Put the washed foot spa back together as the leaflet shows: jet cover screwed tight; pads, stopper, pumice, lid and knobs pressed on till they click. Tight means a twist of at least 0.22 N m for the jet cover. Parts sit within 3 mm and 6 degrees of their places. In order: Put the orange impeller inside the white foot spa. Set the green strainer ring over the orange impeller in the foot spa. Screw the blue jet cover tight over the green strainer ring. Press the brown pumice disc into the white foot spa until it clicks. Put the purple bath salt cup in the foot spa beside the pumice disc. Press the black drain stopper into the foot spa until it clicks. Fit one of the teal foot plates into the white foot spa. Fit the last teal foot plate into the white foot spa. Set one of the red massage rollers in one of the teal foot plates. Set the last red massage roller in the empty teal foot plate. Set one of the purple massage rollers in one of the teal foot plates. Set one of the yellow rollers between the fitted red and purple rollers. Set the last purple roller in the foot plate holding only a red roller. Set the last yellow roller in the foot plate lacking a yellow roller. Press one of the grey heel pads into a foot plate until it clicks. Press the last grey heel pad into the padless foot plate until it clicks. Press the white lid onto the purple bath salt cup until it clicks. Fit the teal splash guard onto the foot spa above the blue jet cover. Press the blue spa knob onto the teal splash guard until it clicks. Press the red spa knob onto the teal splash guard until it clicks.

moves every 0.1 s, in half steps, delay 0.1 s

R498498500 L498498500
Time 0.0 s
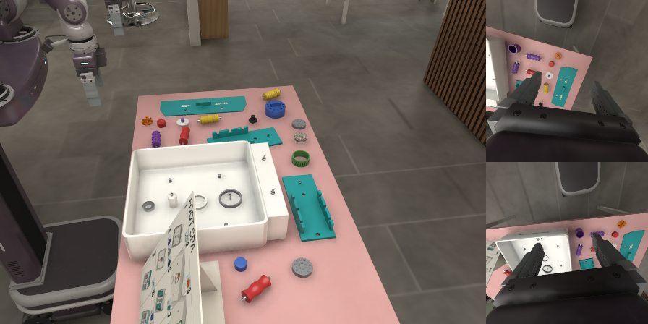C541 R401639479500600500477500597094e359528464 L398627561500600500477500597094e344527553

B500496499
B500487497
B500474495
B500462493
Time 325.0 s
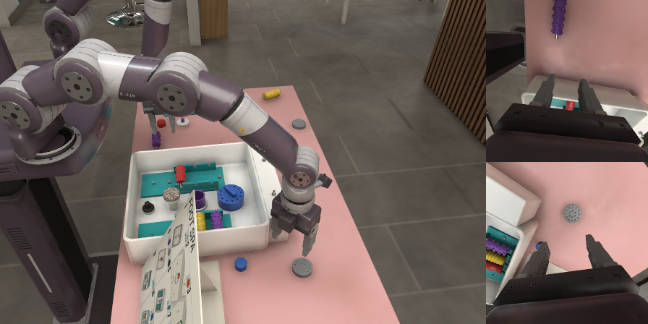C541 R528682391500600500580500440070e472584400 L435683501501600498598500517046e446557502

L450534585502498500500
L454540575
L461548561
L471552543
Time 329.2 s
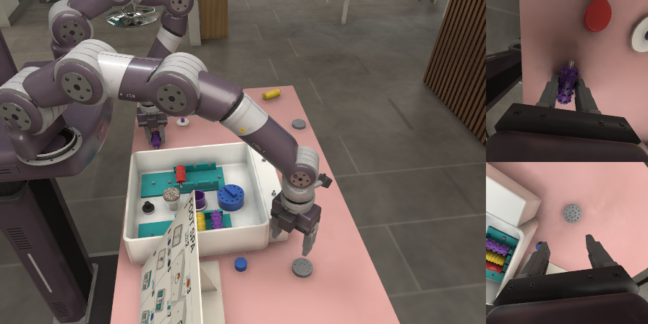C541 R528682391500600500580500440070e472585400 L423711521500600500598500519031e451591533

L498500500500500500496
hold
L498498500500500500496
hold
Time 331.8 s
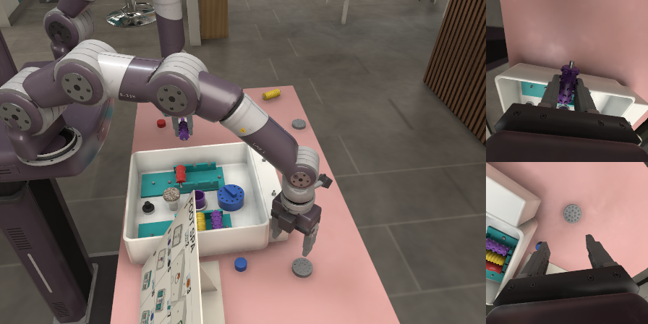C541 R528682391500600500580500440070e472585400 L458679488500600500599500517030e444554490

L555508439
L551518445
L545532453
L535546463
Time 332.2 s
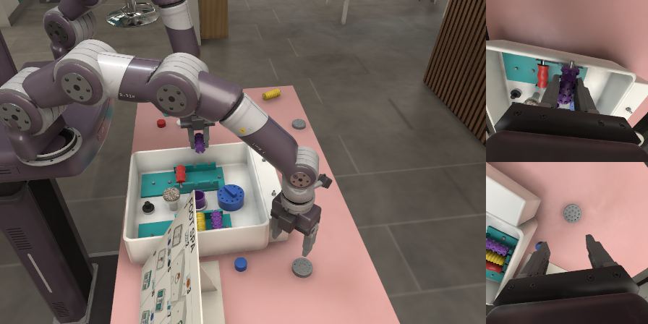C541 R528682391500600500580500440070e472585400 L470682475500600501599500516030e447561482

L522554476
L512554488
L502542496
L496524502
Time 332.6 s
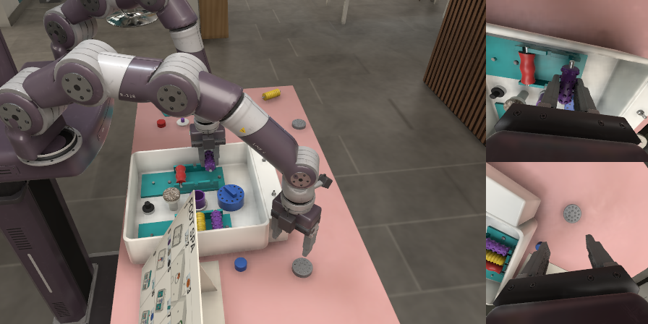C541 R528683391500600500580500440070e472584400 L475694470500600500599500516030e452572479

L496510504500502498500
L498502502
hold
hold
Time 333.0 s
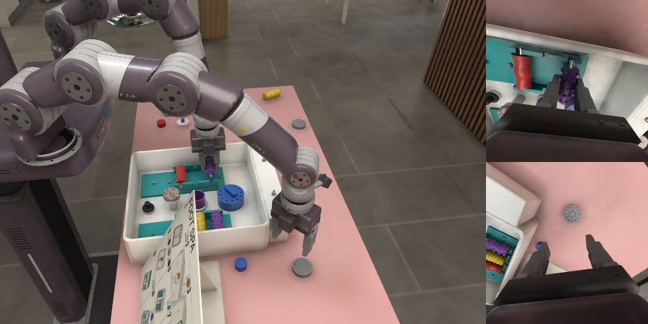C541 R528682391500600500580500440070e472585400 L475696470501600500599499515030e452573478

hold
hold
L496498504
hold
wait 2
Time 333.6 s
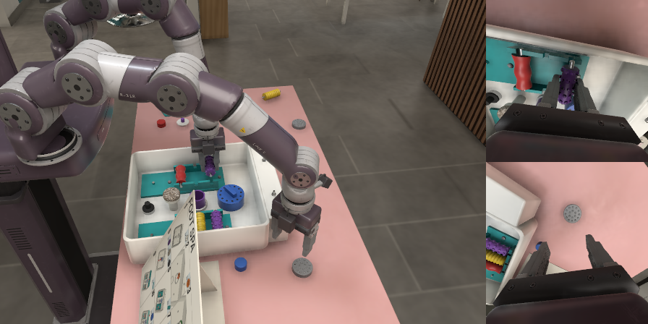C541 R528682391500600500580500440070e472585400 L474696470501600500599499515030e452573479

hold
L498500502
L498500502500498500500
L498500502
L498502500
L498502500
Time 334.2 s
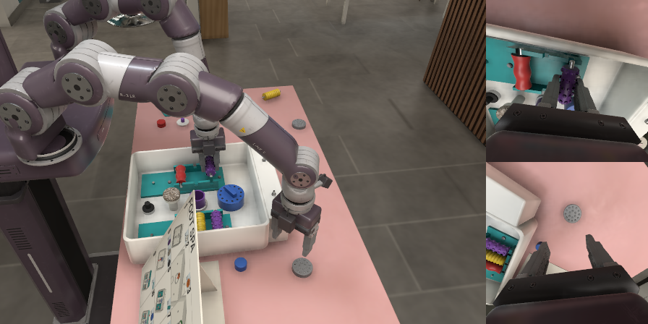C541 R528682391500600500580500440070e472585400 L475697470500600500599499516030e452574479

L498502502
L498504502
L496504500
L496504500
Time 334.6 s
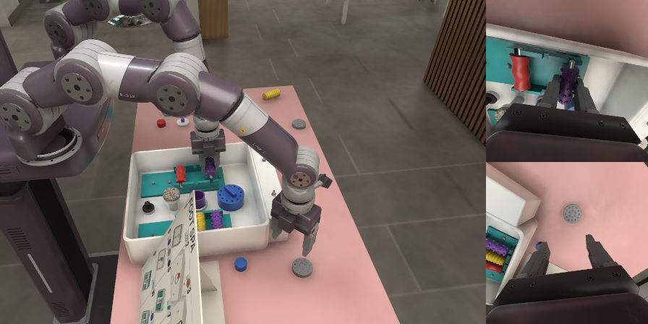C541 R528682391500600500580500440070e472585400 L474698470500600500599500516030e452575478

L498506502
L500506502
L500504502
L498504500
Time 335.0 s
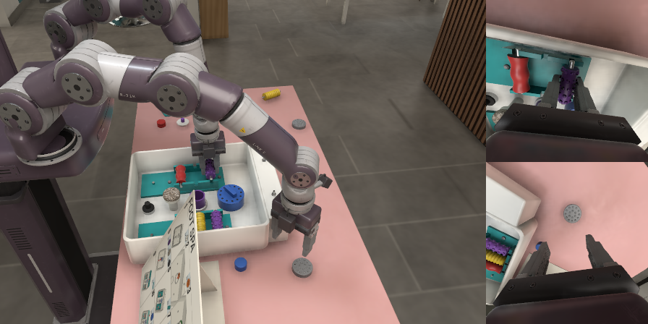C541 R528682391500600500580500440070e472585400 L475700470500600500599500516030e453576478

hold
L498500502
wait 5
L498500502
hold
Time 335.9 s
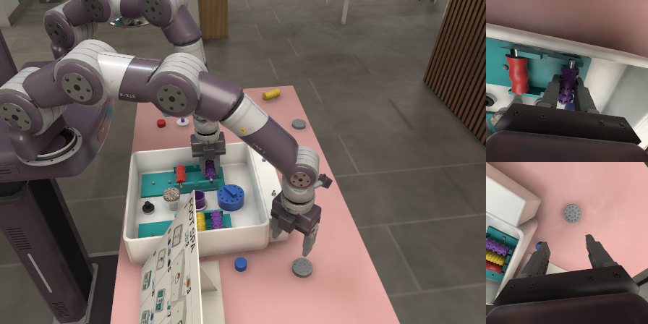C541 R528682391500600500580500440070e472585400 L475700470500600500599499516030e453577478

L498500502
L498502502
L498504502
hold
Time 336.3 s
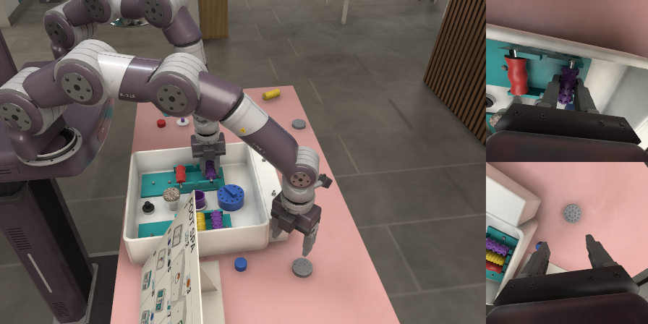C541 R528682391500600500580500440070e472585400 L474701470500600500599500516030e453578478

L498502500
L498502500
L498502500
L500502502
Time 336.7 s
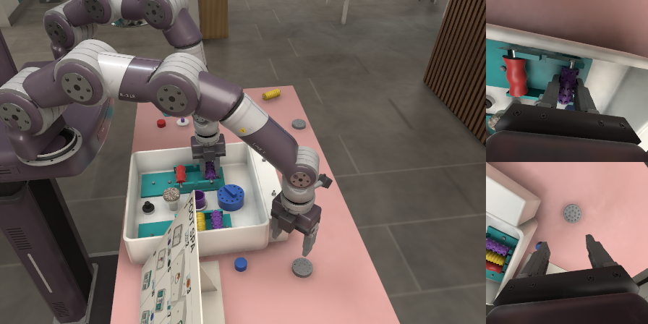C541 R528682391500600500580500440070e472585400 L475702470500600500599499516030e453578478

L500502502
L498502500
L498504500
L496504502
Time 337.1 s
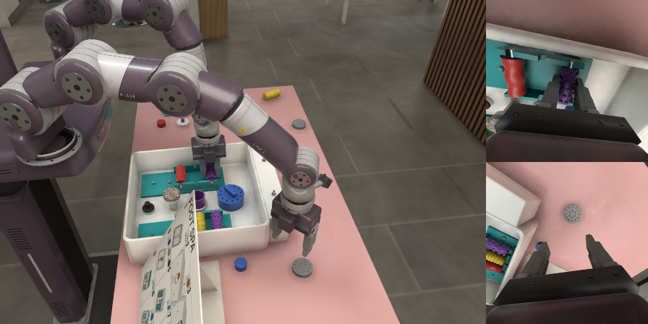C541 R528682391500600500580500440070e472585400 L475703470500600500599499516030e454580478

L496504502
hold
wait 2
L498498500
L498498500500500500514
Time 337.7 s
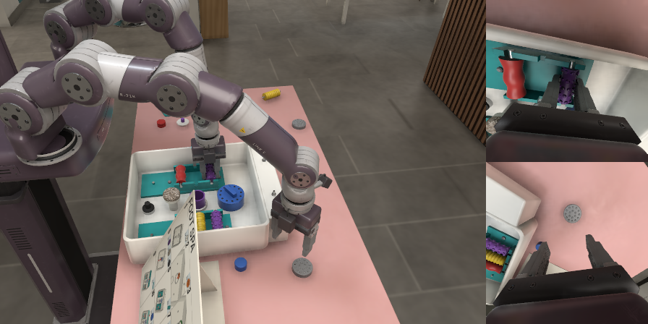C541 R528683391500600500580500440070e472585400 L475704470500600500599499516030e454580478

L498498502500500500510
hold
hold
hold
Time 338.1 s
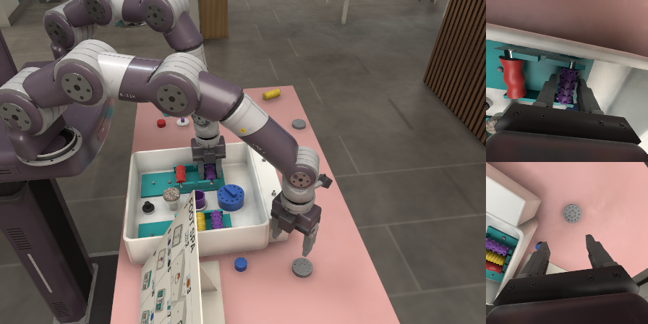C541 R528682391500600500580500440070e472585400 L475704470500600500599500516040e454580478

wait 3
L498486500
L500472500
L500456502498498500500
L500442508498494500500
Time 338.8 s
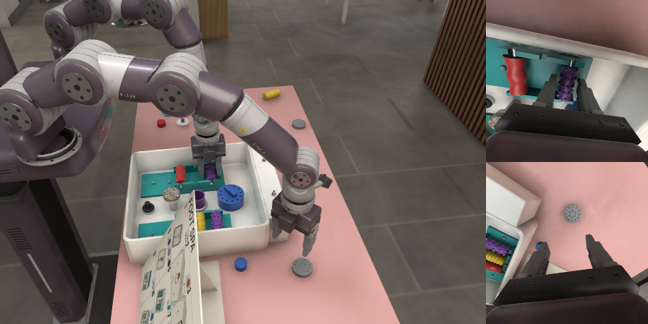C541 R528683391500600500580500440070e472585400 L475700470500600500599500516040e452575478

L500432520500490500500
L503430534500486500500
L507442552500478500500
L507458564500472502500
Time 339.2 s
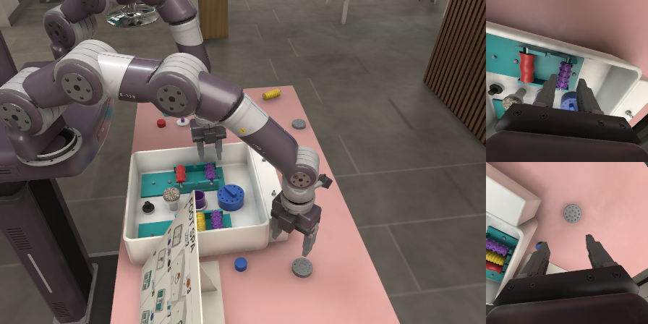C541 R528682391500600500580500440070e472585400 L476685475501600499597499526040e449562485

L509474570500470502500
L511486570500468500508
L509496566502466500500
L507504564502466500500
